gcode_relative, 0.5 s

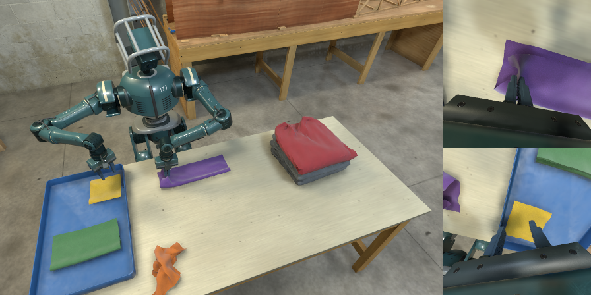R 378 -283 966, 0 0 -100, 50 -86 0, 50. L 362 -18 846, 1 -13 -99, -5 99 -13, 4. Base. Camera 1320 -39 1938, -68 23 -70, 32 95 0

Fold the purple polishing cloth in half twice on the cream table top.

T2 G91 G1 X0.1 Y-11.3 Z0.0 A3.7 B0.3 C0.0 S62.6
